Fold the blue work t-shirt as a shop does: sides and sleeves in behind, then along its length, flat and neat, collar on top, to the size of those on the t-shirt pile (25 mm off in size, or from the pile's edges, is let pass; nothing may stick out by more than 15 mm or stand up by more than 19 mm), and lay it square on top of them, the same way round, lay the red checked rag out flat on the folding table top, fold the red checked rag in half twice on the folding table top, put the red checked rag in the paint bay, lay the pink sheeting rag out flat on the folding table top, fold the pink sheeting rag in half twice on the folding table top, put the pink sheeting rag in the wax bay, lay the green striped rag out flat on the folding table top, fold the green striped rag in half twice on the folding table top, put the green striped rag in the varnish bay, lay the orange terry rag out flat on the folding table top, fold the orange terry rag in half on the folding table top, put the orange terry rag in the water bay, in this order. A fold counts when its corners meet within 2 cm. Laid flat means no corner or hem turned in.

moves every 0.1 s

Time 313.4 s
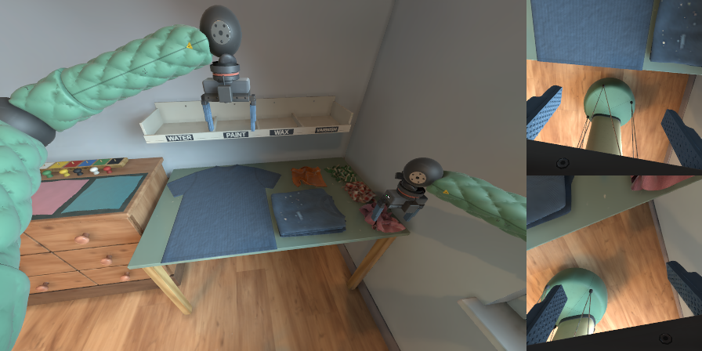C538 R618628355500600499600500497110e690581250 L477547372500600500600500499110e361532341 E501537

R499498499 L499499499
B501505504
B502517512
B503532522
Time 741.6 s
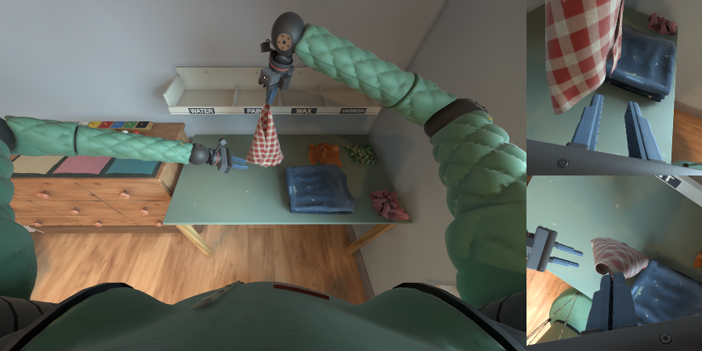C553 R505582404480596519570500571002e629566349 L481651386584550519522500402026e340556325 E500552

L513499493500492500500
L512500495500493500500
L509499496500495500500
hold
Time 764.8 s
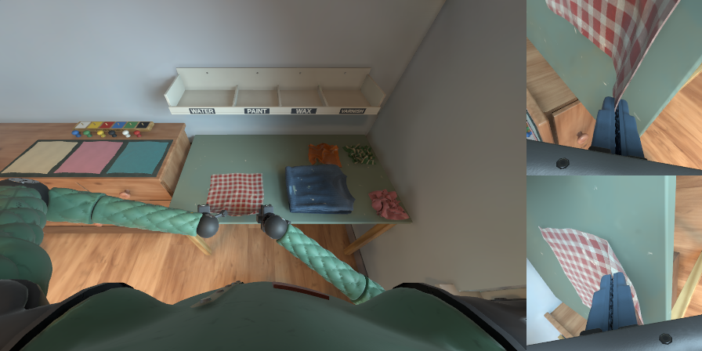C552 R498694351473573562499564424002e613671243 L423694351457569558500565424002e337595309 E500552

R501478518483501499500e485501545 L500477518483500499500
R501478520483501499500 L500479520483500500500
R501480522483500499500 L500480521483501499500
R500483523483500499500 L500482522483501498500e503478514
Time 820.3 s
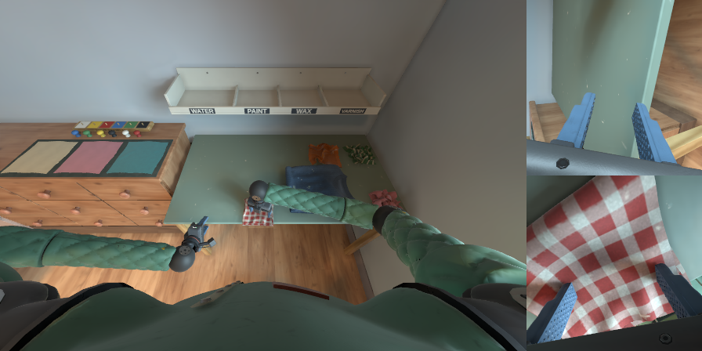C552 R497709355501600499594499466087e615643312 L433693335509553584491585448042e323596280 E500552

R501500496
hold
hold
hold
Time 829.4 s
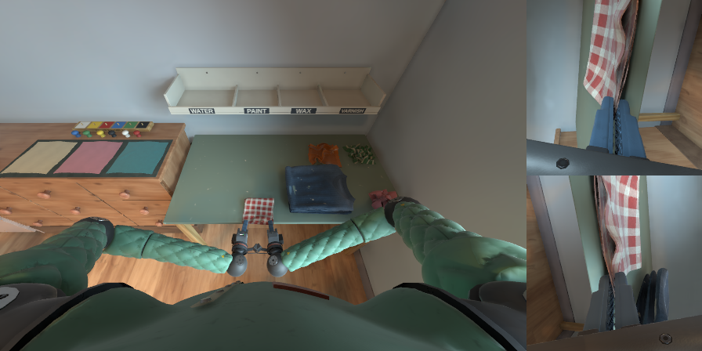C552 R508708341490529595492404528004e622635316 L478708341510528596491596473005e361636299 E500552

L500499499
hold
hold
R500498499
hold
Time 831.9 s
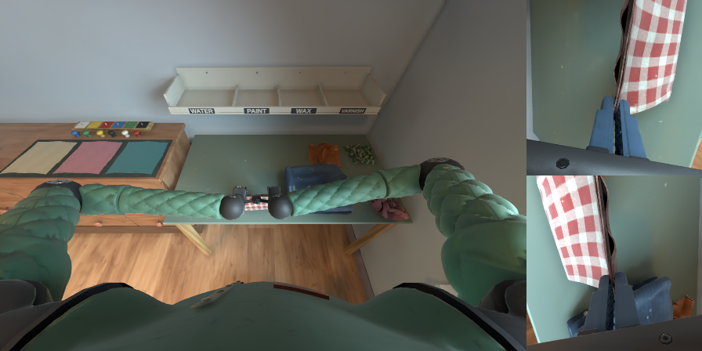C552 R508672360490576564491435576004e636602331 L478673361510576565491565425004e350608315 E500552

R501472519492500500500 L500471519491500500500e500474518
R501472519492501500500 L500471518493499500500
R500469520494501500500 L500469519494500500500
R500466521496500500500 L500467520495500500500
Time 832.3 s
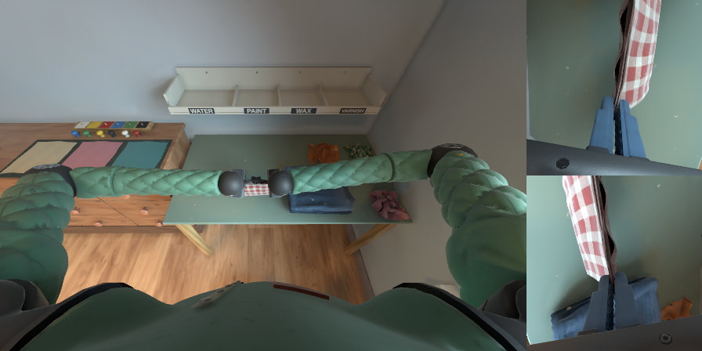C553 R508660369490582556492443582004e638592335 L478660369510582556491557418004e349598321 E500552

R501466521496500500500e500472511 L501466520497500500500
R501464521496500500500 L501464521497500501500
R501462522497500500500 L500462523497500501500
R501462523497500499500 L500462523496500500500
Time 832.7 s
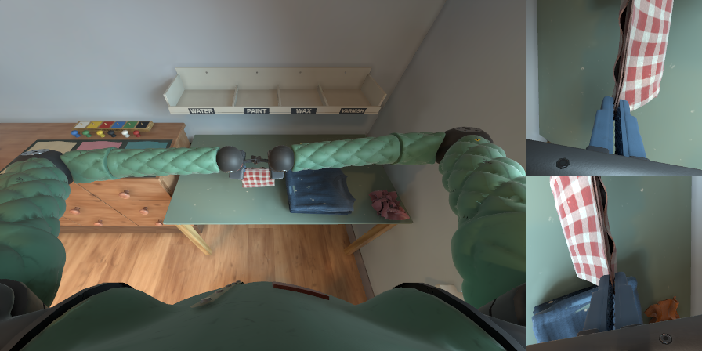C553 R508644379490585551492448585004e639580339 L478645379509585552491553416004e350588326 E500552

R500463523496500499500 L500462522496499500500e503476514
R499462522496500500500 L499462522497499500500e504475514
R499460523497500500500 L499460523497500500500
R500460523497500500500e496476508 L499461524497500500500
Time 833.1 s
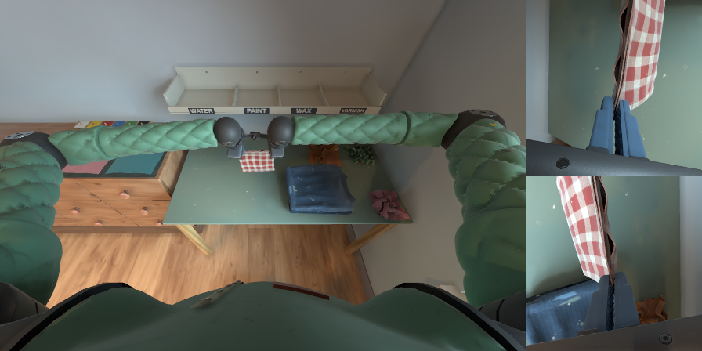C553 R507628389490588547491452588004e638569342 L477628389510587548491548413004e350577331 E500552

R501462523497500500500e494476508 L500461524497500500500
R501466522497500500500 L501465522497500501500
R501478514 L501477513498500501500
L501492503499500500500
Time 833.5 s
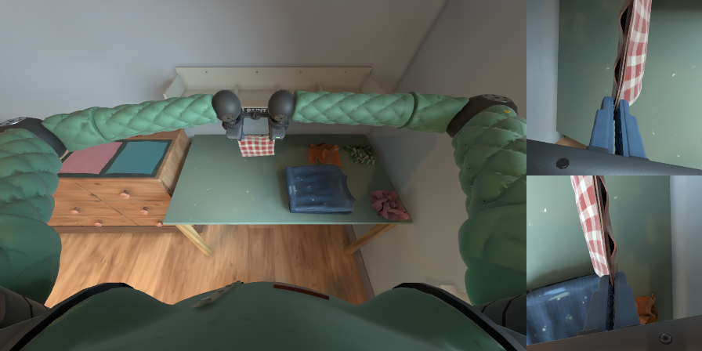C553 R508617397490589543491456589004e637561344 L477617397509589544491545411004e352570335 E500552

hold
hold
hold
hold
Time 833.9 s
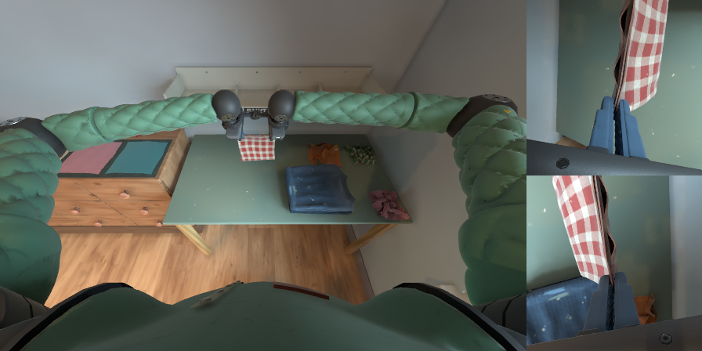C553 R508617397490589544491455589004e637561344 L478617397509589544491545411004e352570335 E500552

hold
L500500499
hold
hold
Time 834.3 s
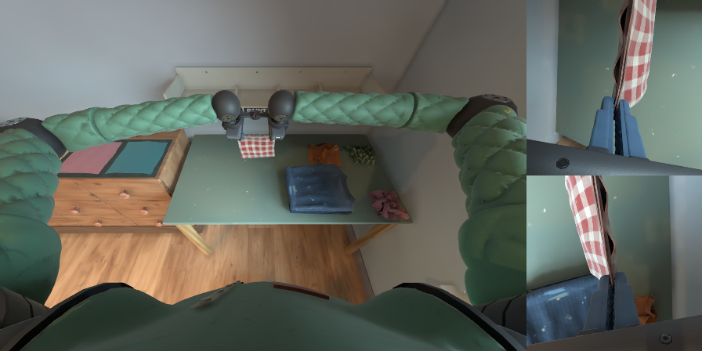C553 R508617397490589544491455589004e637561344 L477617397509589544491545411004e352570334 E500552

L500498498
hold
R501497499 L500498499
R500487506499500500500 L500488507
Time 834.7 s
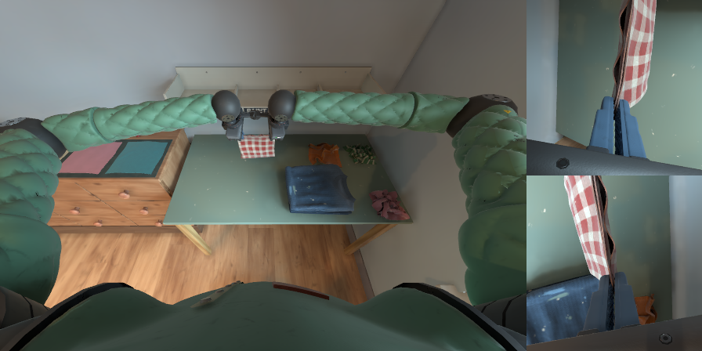C553 R508616397490589544491456589004e637561344 L477617397509589544491545411004e352570334 E500552

R499474517 L500474517499500500500
R499464525498501500500 L500464525
R499461527 L500461527499500500500
R499459528e488479509 L500461527
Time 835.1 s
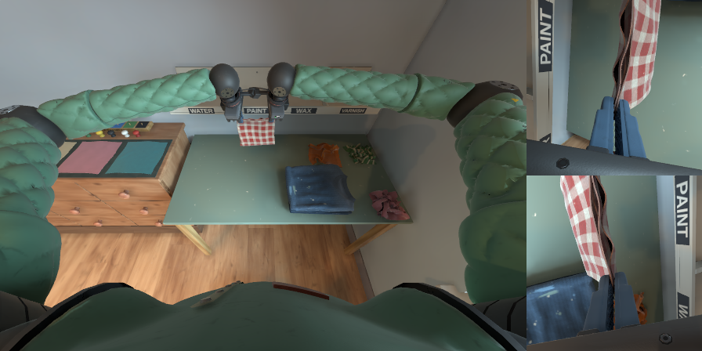C553 R507601408490590541492458590004e634554347 L477602408510590543491543410004e355564338 E500552

R500460528 L500459528
R501461528500500500500 L500460528499500500500e515480514
R501464529499500500500 L501464528
R501468530 L501468529
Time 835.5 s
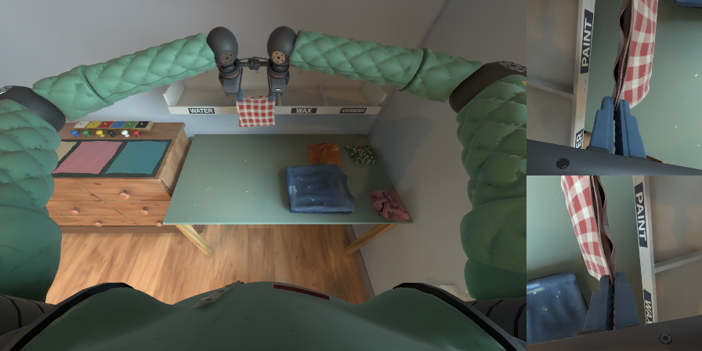C553 R507585421490591540492459591004e630545349 L477586421510591541491542410004e359555342 E500552

R501472531500500500500 L500471530
R500479531 L501477531500500500500
R501485532500500500500e481495510 L500484532e513498509
R501488533 L500488534e520496513
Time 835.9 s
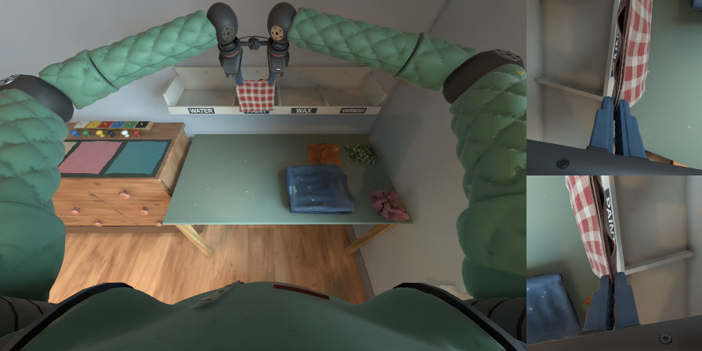C553 R507578436490591540492460591004e625541352 L477578436510591541491542410004e365551346 E500552

R500491533501500500500 L500492534
R501494534 L500494534501499501500
R501496534502500500500 L501494535
R501496536 L501494536502500500500
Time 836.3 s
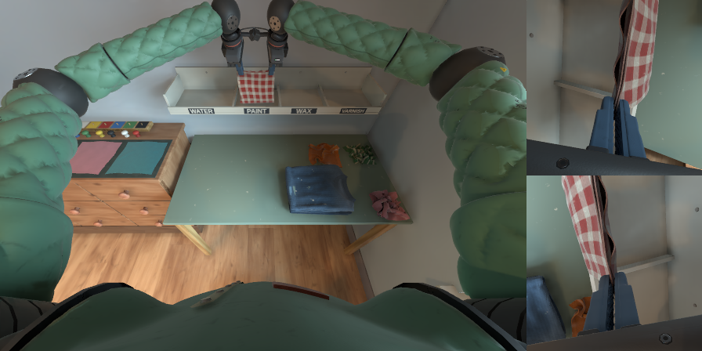C553 R507576452490591541491458591004e618540355 L477576452509591541491542410004e373549351 E500552

R500495537502500500500 L501495536
R499496536e470502512 L500496535502500500500e529499515
R499498533e469502512 L499497534e527499513
R500499530502500500500e470504511 L499497531502500500500e528501512
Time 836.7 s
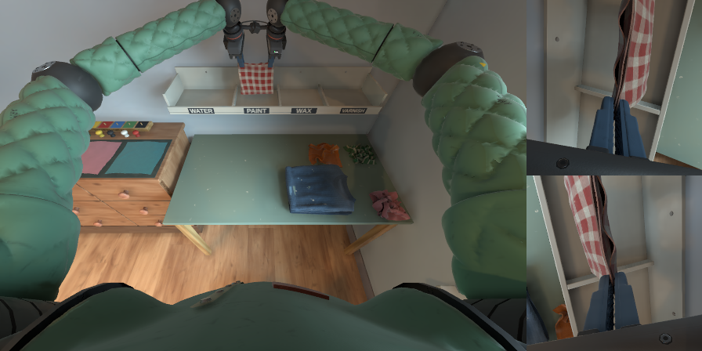C553 R507575468490590542491457590004e608539359 L477575467509590543491543410004e381547355 E500552

R500499527 L499498529502500500500e529504513
R500499527502501500500 L500500528502500500500e529503512
R500502527502501500500 L500503527
R500504525502500500500 L500503525502499501500
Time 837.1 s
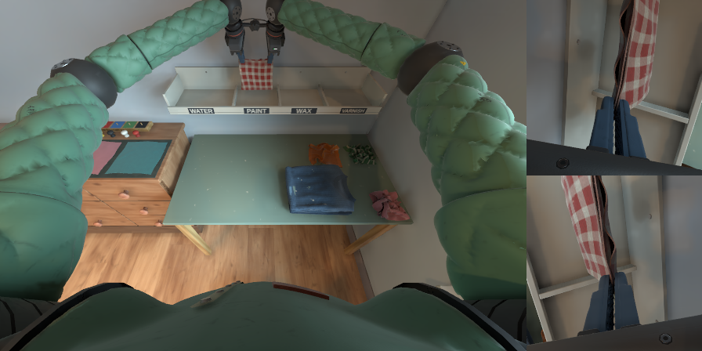C553 R507576480490589544492455589004e600540362 L476576480510589544491545411004e389547358 E500552

R500507524 L500505525
R500506524502500500500 L501506524502500500500
R500505522 L500507522
R500505518 L500506518502500500500
